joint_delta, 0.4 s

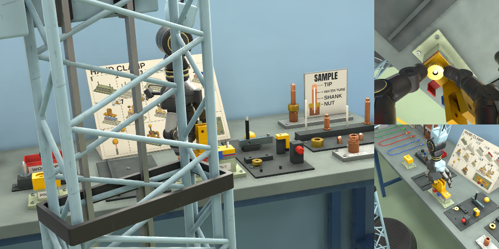R joints 72 68 14 125 44 -18 -44, 285 -367 99, 0 -2 -100, 41 -91 2, 22, tips 0 -26 175, 30 94 176, 0 20 178, -30 95 176. Torso joints 898. Camera -952 478 585, 79 -55 -28, -59 -81 -7

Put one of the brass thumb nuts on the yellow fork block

R503502502499502499506508t500495500i500500501m500504500r500500500
